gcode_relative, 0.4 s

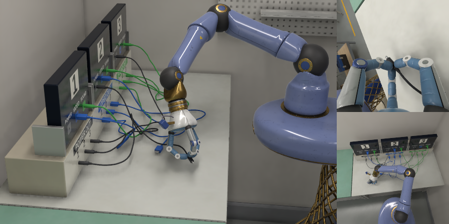R 426 272 848, -28 46 -84, 44 -72 -54, 7, tips 0 -9 128, 12 5 132, -12 4 132. Base. Camera 338 1647 1645, 10 -90 -42, -99 -12 1

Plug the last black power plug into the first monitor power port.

G91 G1 X34.2 Y10.3 Z19.1 A1.5 B0.9 C-14.0 S0.0
M100 (thumb) 0.0 1.2 -0.4
M100 (index) -3.0 -1.3 -2.9
M100 (middle) 3.1 -0.7 -2.9
